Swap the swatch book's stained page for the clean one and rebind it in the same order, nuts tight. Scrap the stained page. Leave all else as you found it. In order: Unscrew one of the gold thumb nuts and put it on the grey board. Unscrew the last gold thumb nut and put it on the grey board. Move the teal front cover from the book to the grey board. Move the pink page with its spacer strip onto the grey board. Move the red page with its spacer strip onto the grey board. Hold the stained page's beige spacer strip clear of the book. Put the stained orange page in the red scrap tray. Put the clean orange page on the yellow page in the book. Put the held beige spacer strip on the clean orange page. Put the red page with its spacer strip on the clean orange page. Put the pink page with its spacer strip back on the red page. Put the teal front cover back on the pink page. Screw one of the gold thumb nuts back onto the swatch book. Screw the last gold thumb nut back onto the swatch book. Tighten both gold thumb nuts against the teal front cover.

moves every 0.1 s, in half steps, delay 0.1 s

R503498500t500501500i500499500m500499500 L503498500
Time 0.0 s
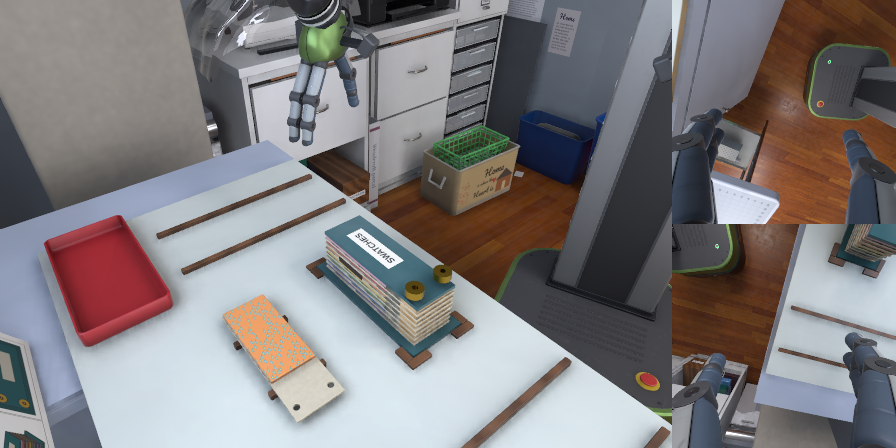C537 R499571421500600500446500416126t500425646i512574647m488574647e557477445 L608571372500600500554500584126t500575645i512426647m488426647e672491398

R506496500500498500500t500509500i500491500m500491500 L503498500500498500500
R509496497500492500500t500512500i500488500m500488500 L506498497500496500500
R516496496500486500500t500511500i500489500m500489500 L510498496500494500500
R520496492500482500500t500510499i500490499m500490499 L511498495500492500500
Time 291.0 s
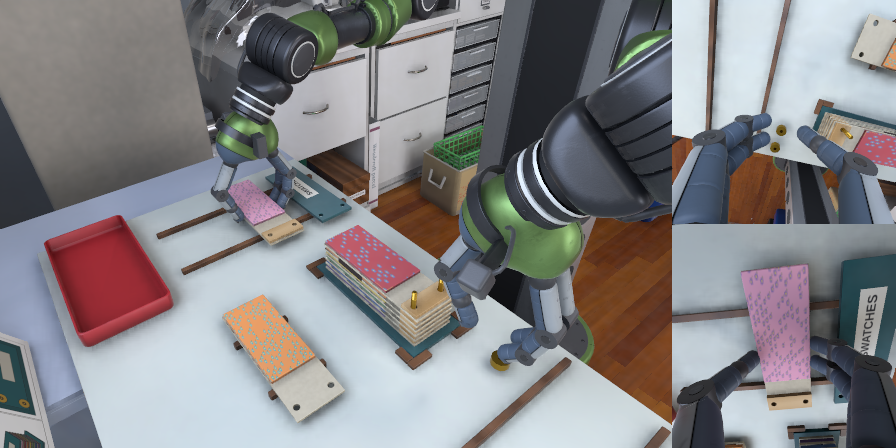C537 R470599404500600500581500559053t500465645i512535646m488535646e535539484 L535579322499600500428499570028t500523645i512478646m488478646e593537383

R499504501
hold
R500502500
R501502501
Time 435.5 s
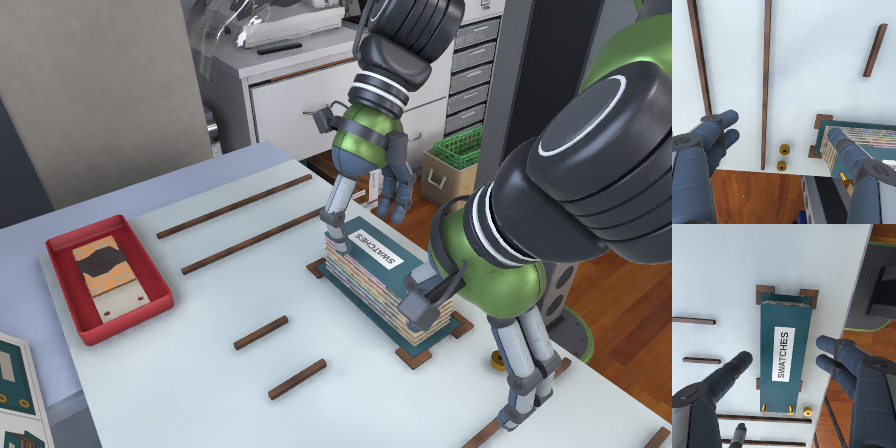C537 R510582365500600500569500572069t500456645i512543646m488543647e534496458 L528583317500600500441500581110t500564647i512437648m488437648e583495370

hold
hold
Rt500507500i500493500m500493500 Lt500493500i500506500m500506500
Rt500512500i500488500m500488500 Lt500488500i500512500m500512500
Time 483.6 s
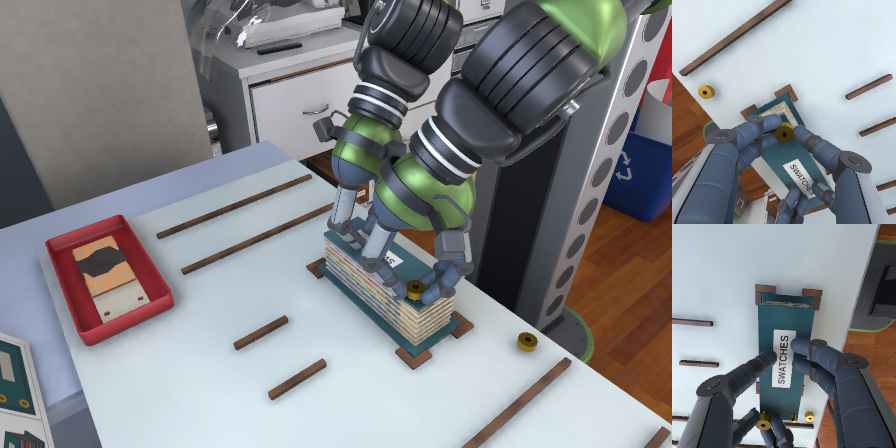C537 R510585365500600499569501572015t500484644i512516646m488516646e534495457 L521584341501600500400501506012t500517645i512489646m488488646e599501397

L500498500501606501500t500491497i500506498m500507498
L500498500501608501500i500507497m500507497
L501498501500608500500
L501498501501606499500i500506498
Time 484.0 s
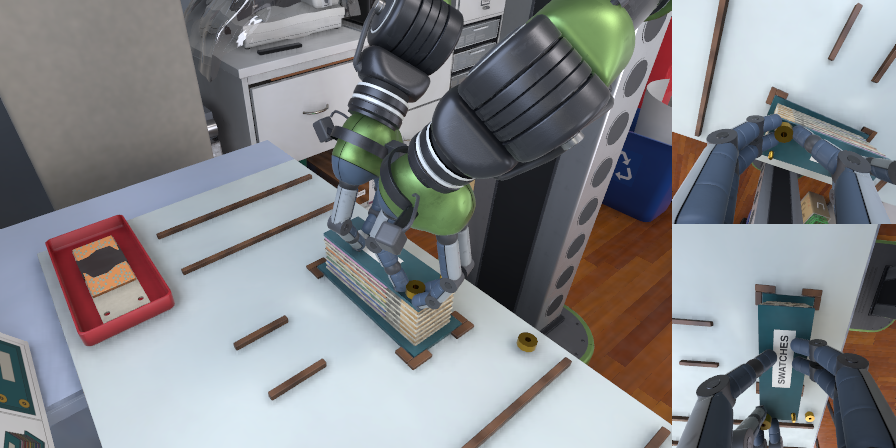C537 R510585365500600499569501572015t500484644i512516646m488516646e534495457 L521584341499600499424500565011t500517645i512489646m488488646e593500390

L501498501501606499500
L501498501501606499500
L501498501501606499500
L501498501501580499500
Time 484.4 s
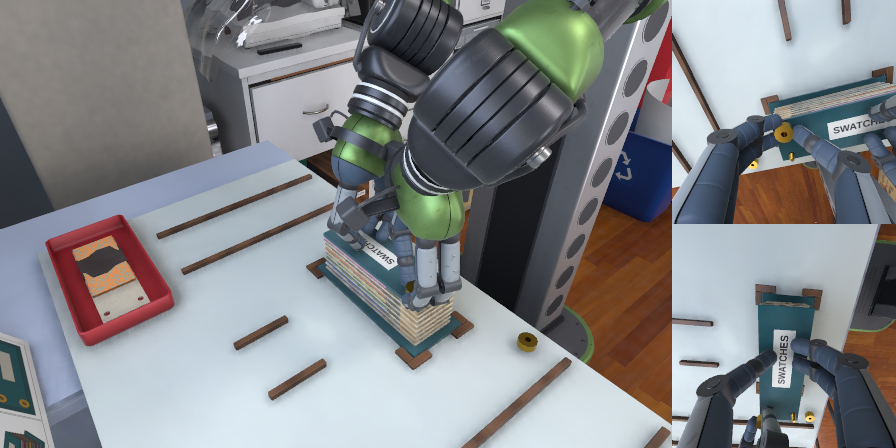C537 R510585365500600500569501572015t500484644i512516646m488516646e534495457 L521584341499600500479500598011t500517645i512489646m488488646e584497381

L501498501501544499500
hold
hold
hold
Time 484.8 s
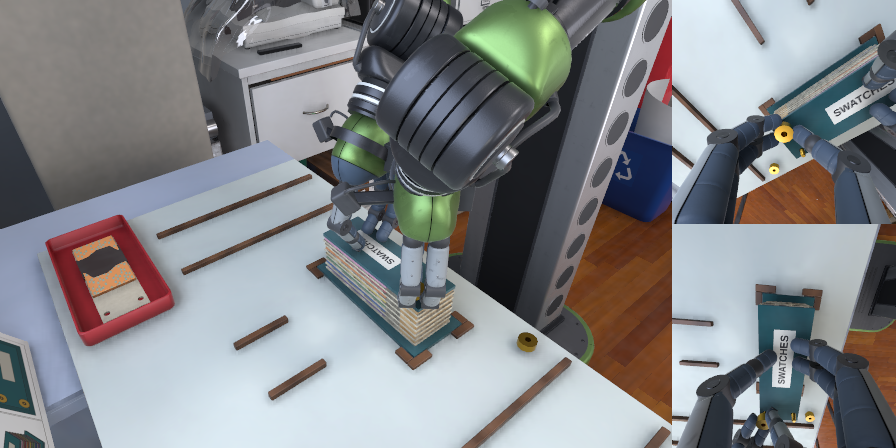C537 R510585365500600500569501572015t500484644i512516646m488516646e534495457 L521584341499600501506499600011t500517645i512489646m488489646e579495378

hold
Lt500492497i500505498m500506498
Lt500496499i500502499m500503499
Lt500501500i500499500m500499500
Lt500502500i500498500m500498500
Lt500503500i500497500m500497500
L500498503t500504500i500496500m500496500
hold
Lt500501500i500495500m500496500
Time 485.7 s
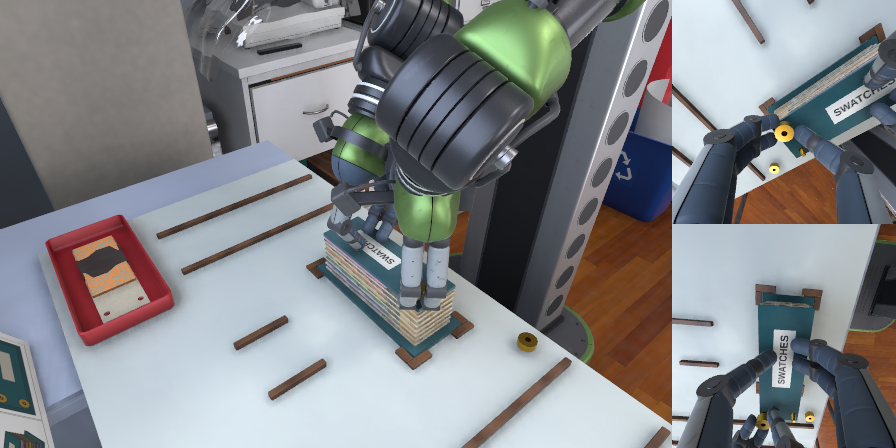C537 R510585365500600500569501572015t500484644i512516646m488516646e534495457 L521584341500600501506499600018t500520645i512486646m488485646e579495378

Lt500499500i500496500m500496500
L500498500500476500500
L500498500500440500500i500498500
L501498501500410500500
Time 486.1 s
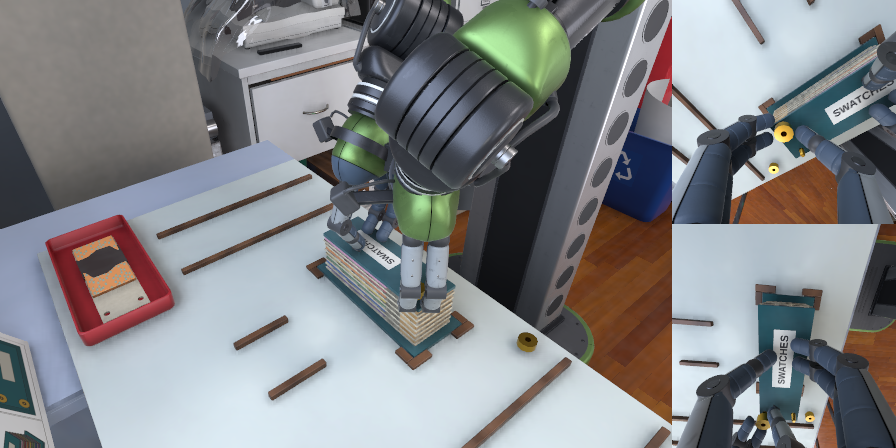C537 R510585365500600500569501572015t500484644i512516646m488516646e534495457 L521584341500600501503499600023t500521645i512481647m488481646e579495378

L503498503500398500500
L503498503500396500500
L501500501499394501500
L500500503499394501500
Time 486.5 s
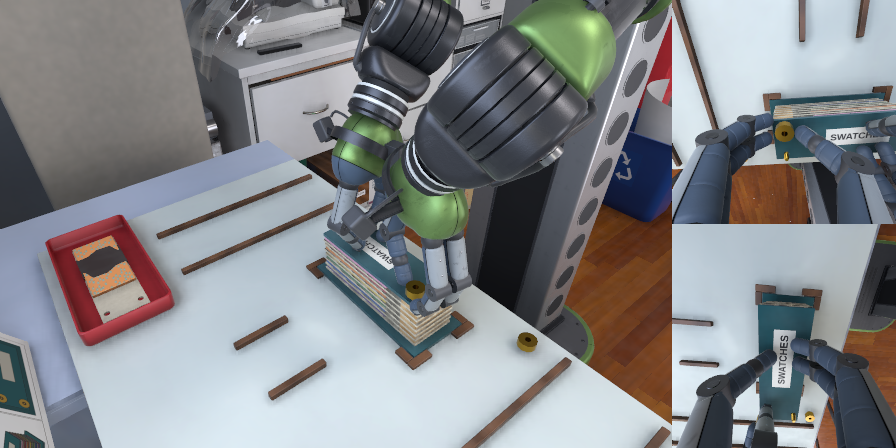C537 R510585365500600500569501572015t500484644i512516646m488516646e534495457 L521584341500600501448500585023t500521645i512480647m488480646e587498384

L500500503499394501500
L500498503499396501500
L501498501499396501500
L501498501499396501500
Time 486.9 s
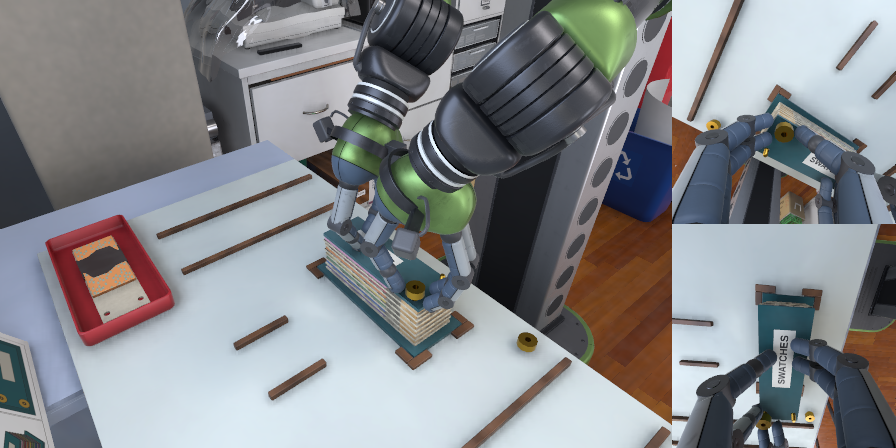C537 R510585365500600499569501572015t500484644i512516646m488516646e534495457 L521584341500600500407500535023t500521645i512480647m488480646e596500393

L501498501497396500500
L497498503499420501500
L497498503
L499498501499484501500
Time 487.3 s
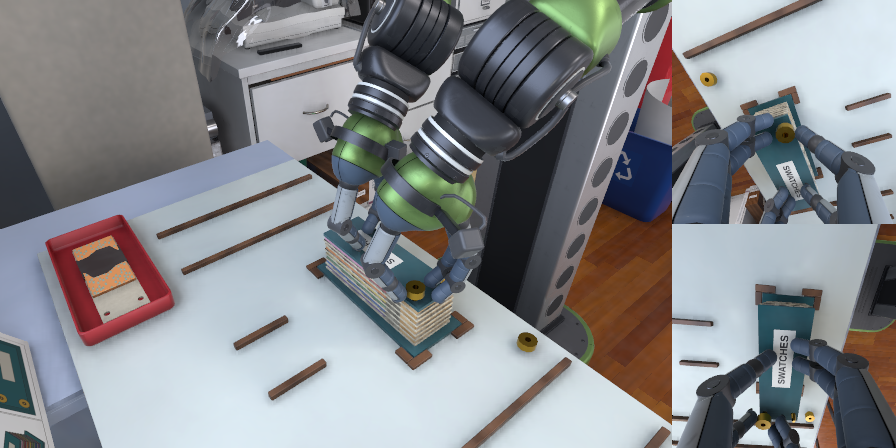C537 R510585365500600499569501572015t500484644i512516646m488516646e534495457 L522584341500600500403500475023t500521645i512480647m488480646e601501398

L500500503
hold
hold
Lt500499500i500502500m500501500
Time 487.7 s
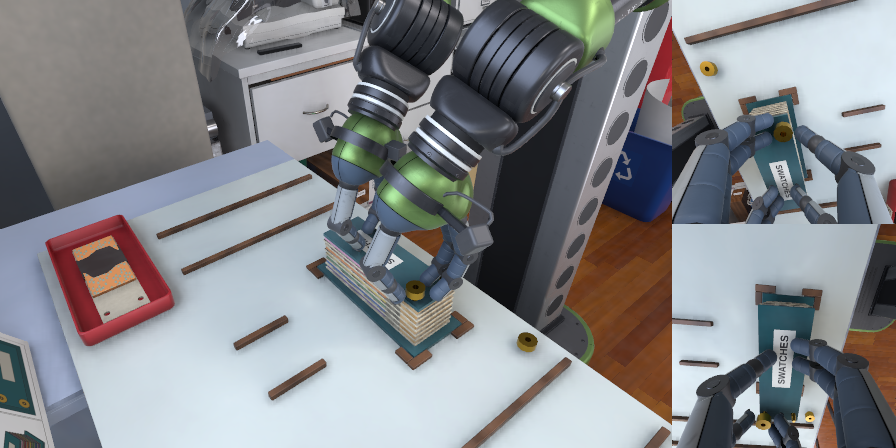C537 R510585365500600500569501572015t500484644i512516646m488516646e534495457 L521584341500600499405500469023t500521645i512480647m488480646e602501399

Lt500496500i500505500m500505500
Lt500496500
Lt500496500i500505500m500505500
Lt500496500i500505500m500505500
Lt500501500i500505500m500505500
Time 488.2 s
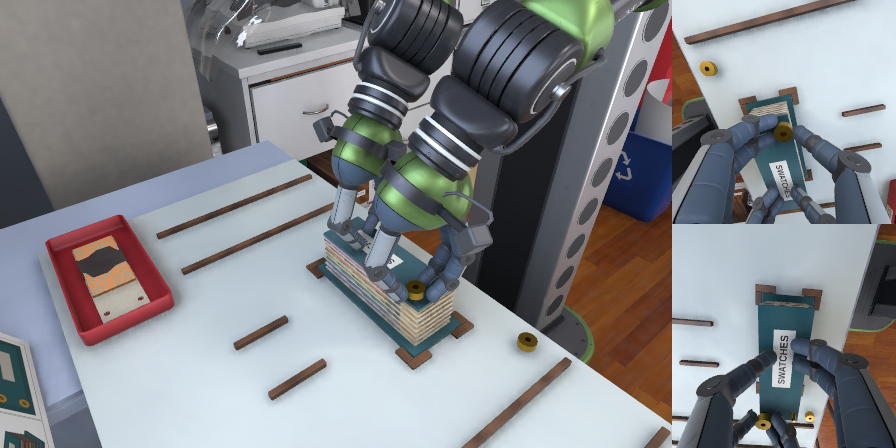C537 R510585365500600500569501572015t500484644i512516646m488516646e534495457 L521584341500600499405500469016t500517645i512485647m488485646e602501399

Li500505500m500505500
Lt500497499i500501499m500501499
Lt500492497i500503498m500503498
Lt500488496i500505497m500505497
Li500506497m500506497
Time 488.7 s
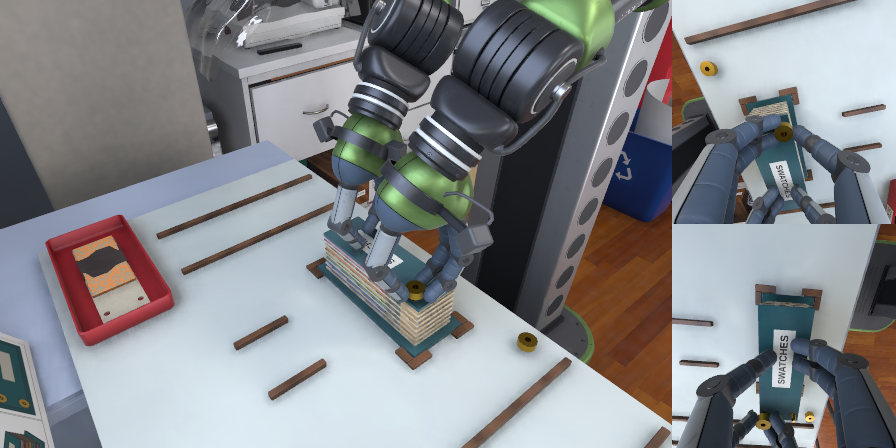C537 R510585365500600499569501572015t500484644i512516646m488516646e534495457 L521584341500600499405500469011t500516645i512488646m488487646e602501399

Li500506498m500507498
L503498503500502500500
L504498501500526500500
L503498503500560500500
L501498501500590500500
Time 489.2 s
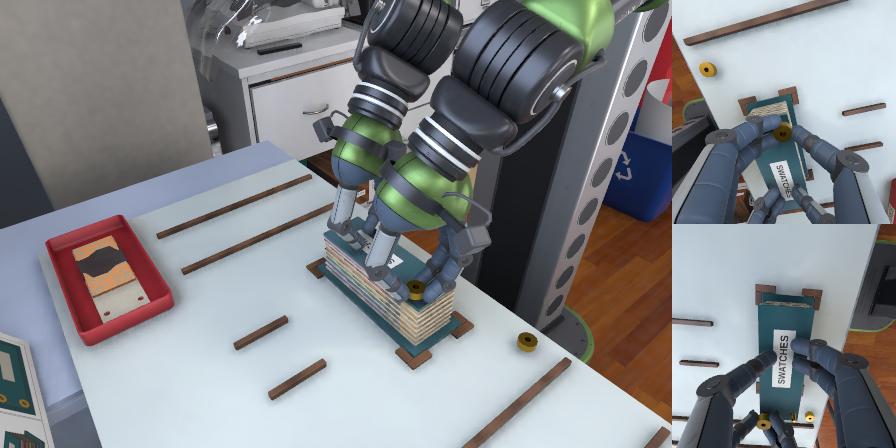C537 R510585365500600500569500572015t500484644i512516646m488516646e534495457 L521584341500600499404500473010t500515645i512489646m488488646e601501399

L501498501500602500500
L501498501501606501500
L500498500501608501500
L500498500501608501500
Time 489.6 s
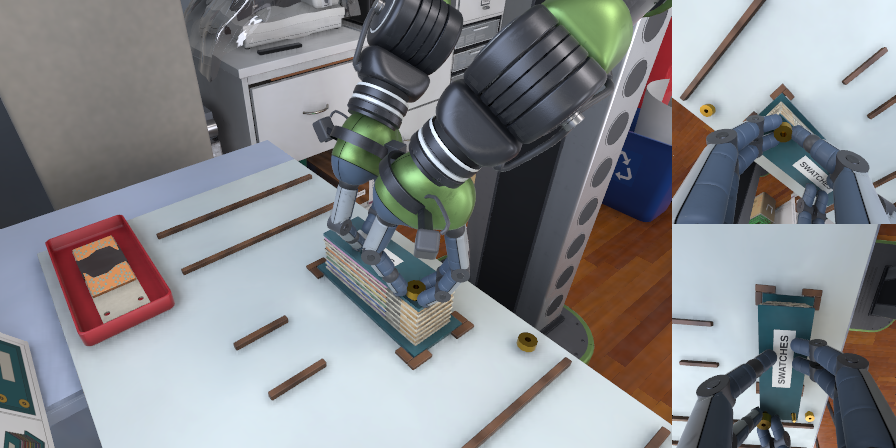C537 R510585365500600499569500572015t500484644i512516646m488516646e534495457 L521584341500600499404500529010t500516645i512489646m488488646e597501394

L500498500500608500500
L501498499501606499500
L501498499501606499500
L501498499501606499500
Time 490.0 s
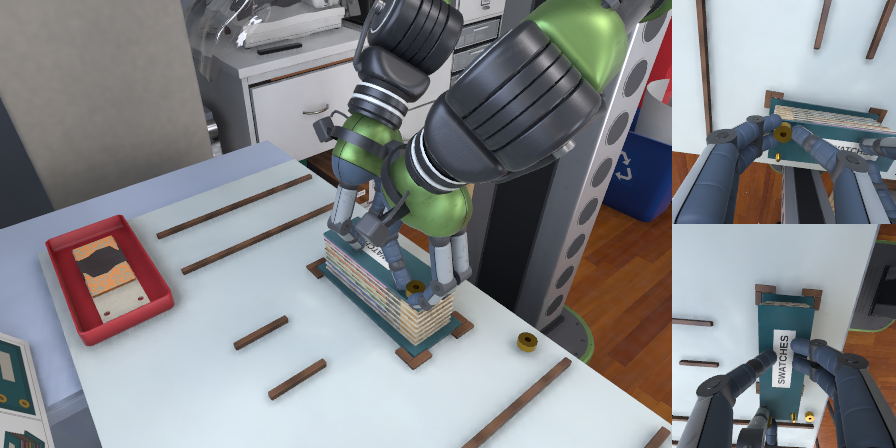C537 R510585365500600499569501572015t500484644i512516646m488516646e534495457 L521584341499600499442500581010t500516645i512489646m488488646e589499385

L501498499501606499500
L501498499501582499500
L500498500501546499500
hold
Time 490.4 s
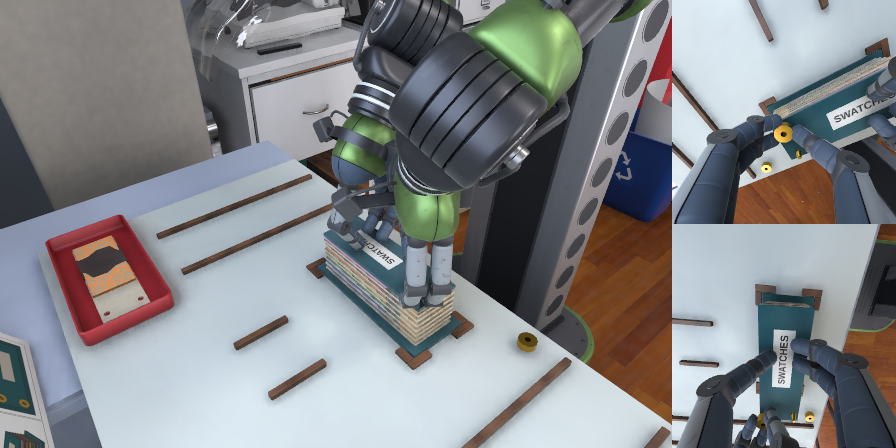C537 R510585365500600499569501572015t500484644i512516646m488516646e534495457 L521584341499600500499500600010t500516645i512489646m488489646e580496378

hold
hold
L501498499
Lt500494498i500503499m500503498
Lt500499500i500501500m500501500
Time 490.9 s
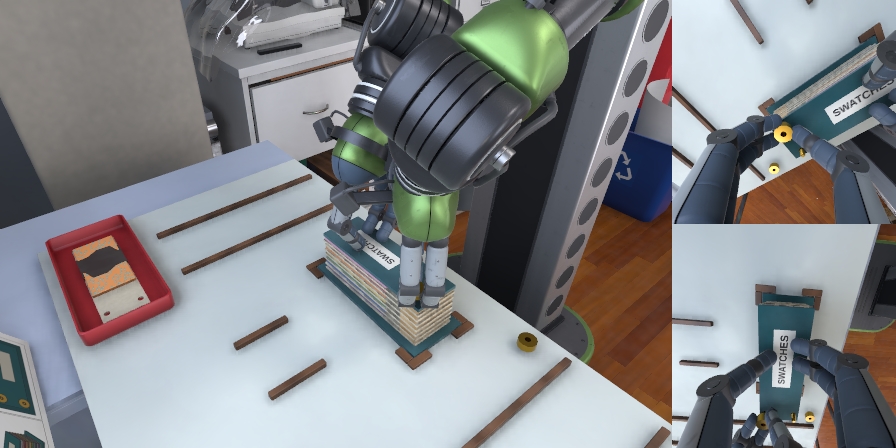C537 R510585365500600499569501572015t500484644i512516646m488516646e534495457 L521584341500600501507499600010t500516645i512489646m488489646e579495378

Lt500501500i500499500m500499500
Lt500502500i500497500m500497500
Lt500503500i500496500m500496500
Lt500504499i500493500m500493500
Lt500504499i500494500
Lt500502500i500495500
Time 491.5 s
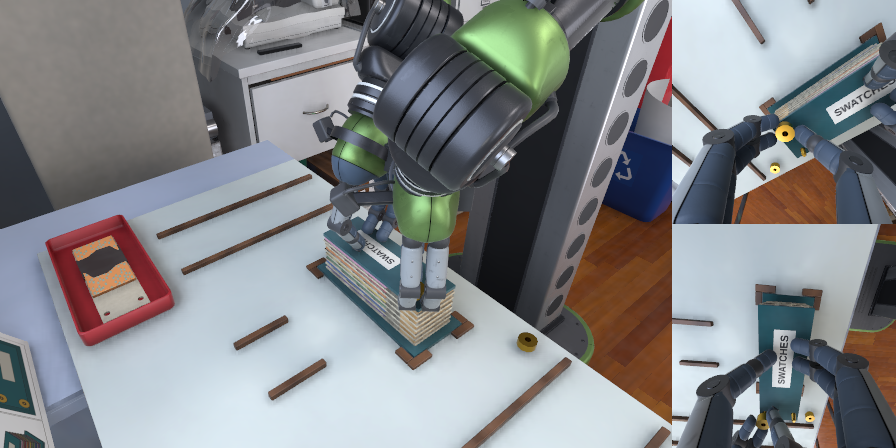C537 R510585365500600500569501572015t500484644i512516646m488516646e534495457 L521584341500600501507499600018t500520645i512485646m488484646e579495377

L500498503500490500500t500499500
L500498503499458501500m500499500
L501500501499424501500t500499500
L501500501500402500500
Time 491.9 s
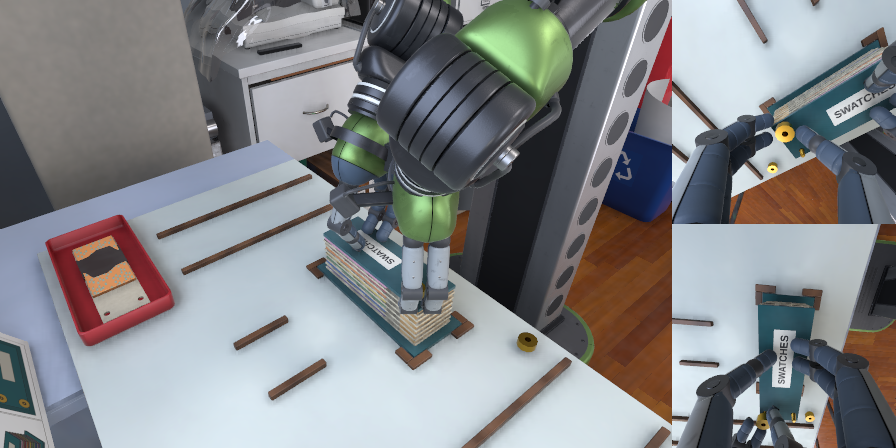C537 R510585365500600500569500572015t500484644i512516646m488516646e534495457 L521584341500600501498499600024t500521645i512481646m488481646e580496378

L503498503500396500500
L501498504500394500500
L501498504499394501500
L500498503499394501500
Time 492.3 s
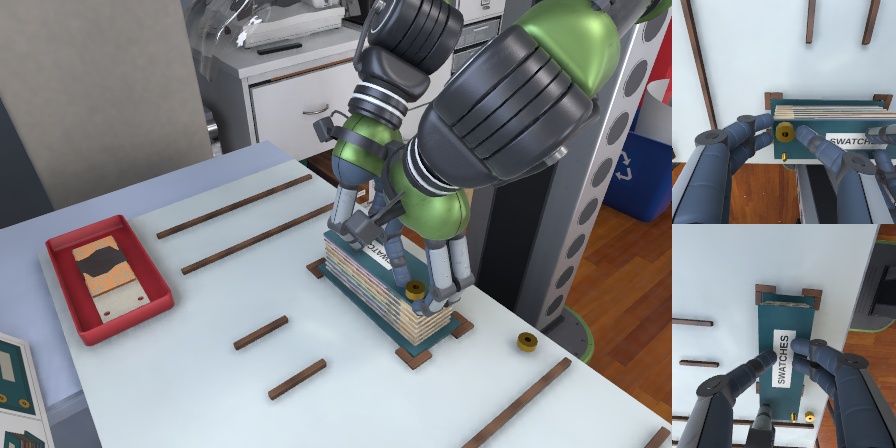C537 R510585365500600500569501572015t500484644i512516646m488516646e534495457 L521584341500600500441500581024t500521645i512480646m488480646e588499385

L501498501499396501500
L501498501499396501500
L500500503499396501500
L500500503499394501500
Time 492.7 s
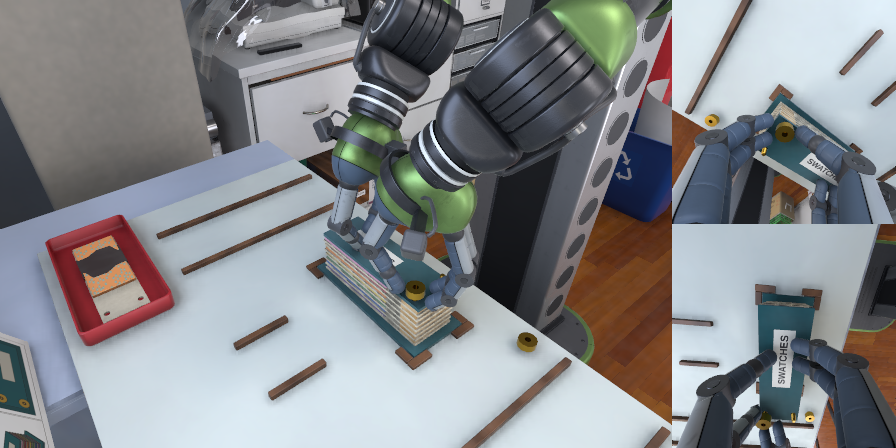C537 R510585365500600500569501572015t500484644i512516646m488516646e534495457 L522584341500600500404500528024t500521645i512480646m488480646e596501393

L500498503499406501500
L499498501499438501500
hold
hold
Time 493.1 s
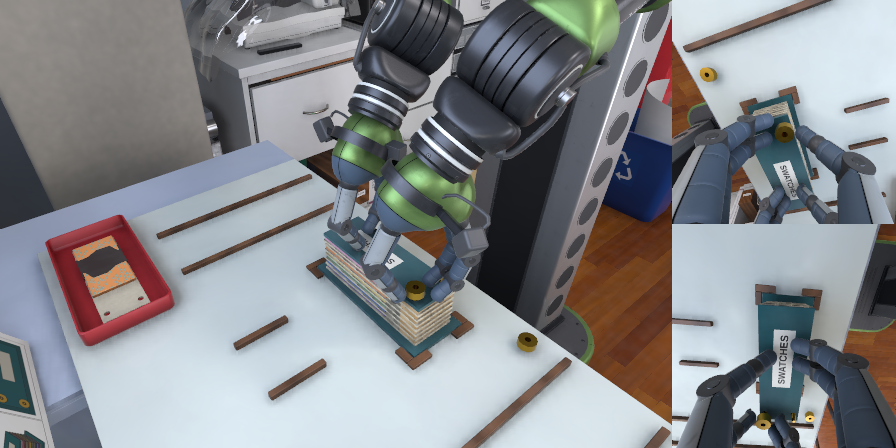C537 R510585365500600500569501572015t500484644i512516646m488516646e534495457 L522584341500600500404500472024t500521645i512480646m488480646e601501398

hold
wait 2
Lt500496500i500504500m500504500
hold
Lt500496500i500504500m500504500
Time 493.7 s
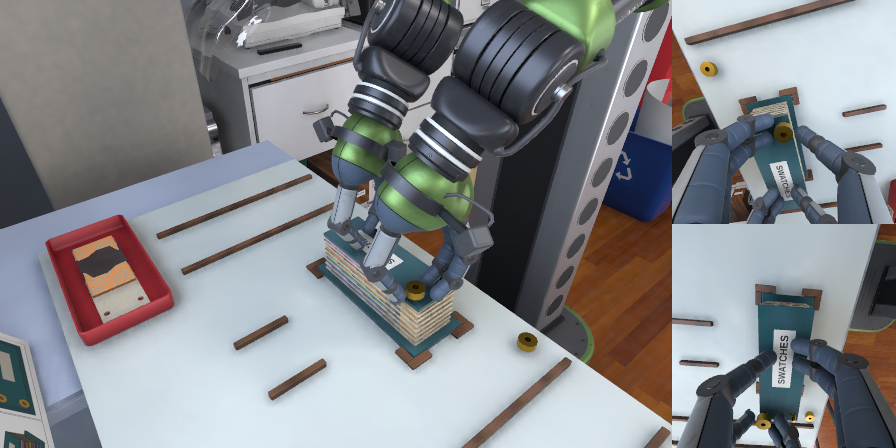C537 R510585365500600500569501572015t500484644i512516646m488516646e534495457 L521584341500600500405500469022t500520645i512481646m488481646e601501399

Lt500496500i500504500m500505500
Lt500501500i500504500
Li500504500m500505500
Li500504500m500499500
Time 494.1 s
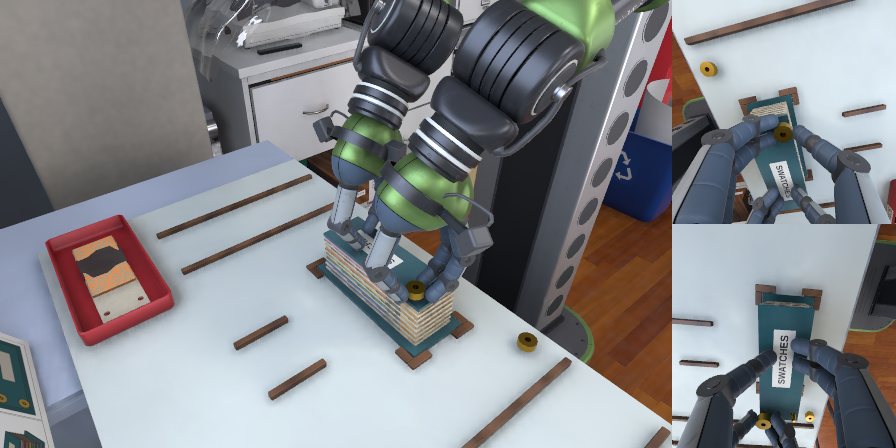C537 R510585365500600500569500572015t500484644i512516646m488516646e534495457 L521584341500600500405500469015t500518645i512486646m488486647e601501399

Li500504500m500499500
L500498503500510500500t500499500i500501500m500502499
L500498503500542500500t500496499i500502499m500505499
L500500503500576500500t500495499
L499500501499598501500i500503499m500504499
